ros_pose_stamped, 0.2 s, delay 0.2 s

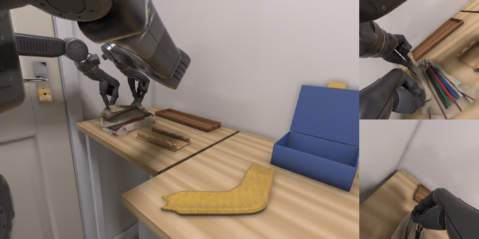R 620 -301 97, 1 1 -100, 57 -82 0, 0, tips 15 42 126, 25 52 126, 6 47 126, -10 43 56, -22 42 51. L 546 -197 90, 2 1 -100, -57 82 0, 0, tips 13 -38 125, 23 -46 124, 5 -48 126, -10 -43 56, -22 -42 51. Base. Camera -242 -285 273, 93 -22 -30, -22 -97 3
right_pose: {position: {x: 0.6200, y: -0.3006, z: 0.0973}, orientation: {x: -0.954, y: -0.299, z: -0.008, w: 0.003}}
right_gripper: {position: 0.0000}
right_thumb: {thumb_x: 0.0150, thumb_y: 0.0423, thumb_z: 0.1255}
right_index: {index_x: 0.0250, index_y: 0.0524, index_z: 0.1263}
right_middle: {middle_x: 0.0060, middle_y: 0.0472, middle_z: 0.1256}
right_ring: {ring_x: -0.0099, ring_y: 0.0431, ring_z: 0.0559}
right_little: {little_x: -0.0219, little_y: 0.0420, little_z: 0.0511}
left_pose: {position: {x: 0.5462, y: -0.1966, z: 0.0904}, orientation: {x: -0.297, y: 0.955, z: 0.003, w: 0.012}}
left_gripper: {position: 0.0000}
left_thumb: {thumb_x: 0.0135, thumb_y: -0.0382, thumb_z: 0.1251}
left_index: {index_x: 0.0234, index_y: -0.0455, index_z: 0.1241}
left_middle: {middle_x: 0.0055, middle_y: -0.0481, middle_z: 0.1259}
left_ring: {ring_x: -0.0100, ring_y: -0.0433, ring_z: 0.0556}
left_little: {little_x: -0.0217, little_y: -0.0418, little_z: 0.0508}
base: {forward: 0.0000, left: 0.0000, turn_left: 0.000}

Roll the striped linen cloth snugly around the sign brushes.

right_pose: {position: {x: 0.6524, y: -0.2778, z: 0.0717}, orientation: {x: -0.954, y: -0.299, z: -0.030, w: 0.010}}
right_thumb: {thumb_x: 0.0167, thumb_y: 0.0609, thumb_z: 0.1188}
right_index: {index_x: 0.0215, index_y: 0.0424, index_z: 0.1226}
right_middle: {middle_x: 0.0053, middle_y: 0.0400, middle_z: 0.1217}
right_ring: {ring_x: -0.0100, ring_y: 0.0434, ring_z: 0.0557}
right_little: {little_x: -0.0212, little_y: 0.0412, little_z: 0.0516}
left_pose: {position: {x: 0.5770, y: -0.1756, z: 0.0675}, orientation: {x: -0.297, y: 0.954, z: 0.011, w: 0.030}}
left_gripper: {position: 0.0005}
left_thumb: {thumb_x: 0.0166, thumb_y: -0.0558, thumb_z: 0.1191}
left_index: {index_x: 0.0213, index_y: -0.0402, index_z: 0.1217}
left_middle: {middle_x: 0.0058, middle_y: -0.0396, middle_z: 0.1211}
left_ring: {ring_x: -0.0102, ring_y: -0.0436, ring_z: 0.0553}
left_little: {little_x: -0.0213, little_y: -0.0418, little_z: 0.0508}
base: {forward: 0.0001, left: 0.0000, turn_left: 0.000}
